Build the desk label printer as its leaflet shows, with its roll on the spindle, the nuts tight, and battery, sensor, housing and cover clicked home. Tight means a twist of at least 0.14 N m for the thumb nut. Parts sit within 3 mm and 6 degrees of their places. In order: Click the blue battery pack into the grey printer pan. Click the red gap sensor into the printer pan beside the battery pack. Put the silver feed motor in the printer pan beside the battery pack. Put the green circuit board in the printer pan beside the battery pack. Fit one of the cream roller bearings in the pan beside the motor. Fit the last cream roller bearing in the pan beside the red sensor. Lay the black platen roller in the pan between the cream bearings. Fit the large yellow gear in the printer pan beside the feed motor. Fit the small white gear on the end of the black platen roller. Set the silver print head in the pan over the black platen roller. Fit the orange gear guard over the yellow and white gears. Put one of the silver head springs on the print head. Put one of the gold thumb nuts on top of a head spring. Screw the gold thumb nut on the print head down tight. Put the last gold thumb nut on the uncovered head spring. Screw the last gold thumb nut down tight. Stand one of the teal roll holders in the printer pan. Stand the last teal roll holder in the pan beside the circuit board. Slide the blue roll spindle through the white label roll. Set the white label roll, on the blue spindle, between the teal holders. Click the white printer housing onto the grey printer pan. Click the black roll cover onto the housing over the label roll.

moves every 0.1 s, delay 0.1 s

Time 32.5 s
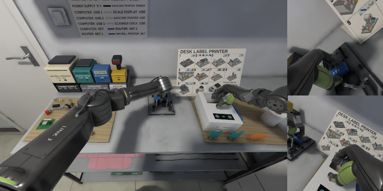C544 R588601349474594524492474596030t515524624i521569626m504569625r488570622l472572609e634557244 L527630380498600505495505400023t517472624i524434626m507435625r490457556l478458551e463571310 E500544

hold
hold
hold
hold
L498496499499500500500
L498494499497500499500
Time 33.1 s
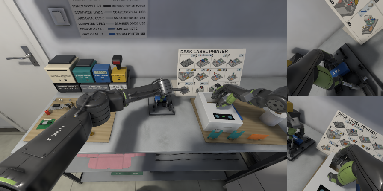C544 R588601349474594524492473596030t515524624i521569626m504569625r488570622l472572609e634557244 L527630380498600509495509401023t517472624i524434626m507435625r490457556l478458551e462571310 E500544

L498493500492500498500
L498495501487500497500
L499496501486500496500
L499497501489500496500
L499497500494501498500m499517493
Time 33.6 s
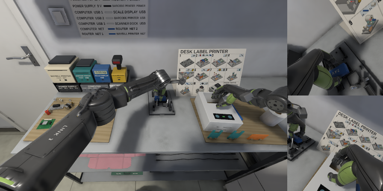C544 R588601349474594524492473596030t515524624i521569626m504569625r488570622l472572609e634557244 L527628380503599490495490401023t514472624i524435626m507434626r490457556l478458551e466569309 E500544

hold
L499498498
hold
L499499498501499500500
L499499498502496501500
